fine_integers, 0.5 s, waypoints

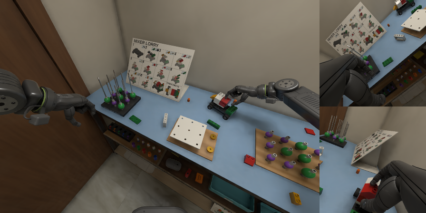R 586 -354 105, 6 44 -90, 73 59 34, 21, tips 13 14 104, 13 59 105, 5 36 62, -8 33 55, -17 33 50. L 392 250 203, 0 0 -100, -87 50 0, 28, tips 12 -11 104, 12 -68 105, 5 -36 62, -8 -33 55, -18 -32 50. Base. Head 0 46. Camera 132 0 525, 70 0 -72, 0 -100 0
58572,-35367,10467,-11966,-26841,-6609,2096,1287,1415,10444,1255,5895,10517,542,3646,6203,-791,3346,5516,-1749,3295,5038,39206,24959,20313,15748,-27182,7,2829,1248,-1120,10408,1229,-6788,10495,534,-3630,6237,-847,-3333,5521,-1805,-3244,4987,0,0,0,-9,7990

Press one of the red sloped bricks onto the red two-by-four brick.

58601,-35438,10567,-11981,-26821,-6536,2604,1287,1315,10442,1221,6751,10585,538,3641,6207,-794,3337,5508,-1731,3299,5050,39253,24914,20299,15751,-27186,-6,2820,1238,-1136,10407,1266,-6810,10507,535,-3613,6225,-853,-3332,5456,-1769,-3250,4933,-10,7,-3,-16,7993
